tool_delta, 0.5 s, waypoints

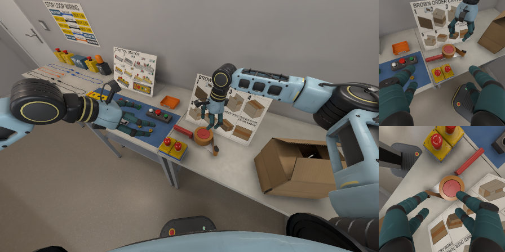R 92 434 390, -11 99 -3, -27 0 96, 52, tips 18 -34 131, 19 34 131, -19 34 131, -19 -34 131. L -165 311 290, 54 71 46, 65 -1 -76, 98, tips 18 58 131, 19 -57 131, -19 -57 131, -19 58 131. Base. Head -6 50. Camera 1487, 0 77 64, 100 0 0

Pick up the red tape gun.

R557573563485518568499t500500500i500500500m500500500r500500500 L500500500500500500499t500500501i500500500m500500500r500500500 B500500500
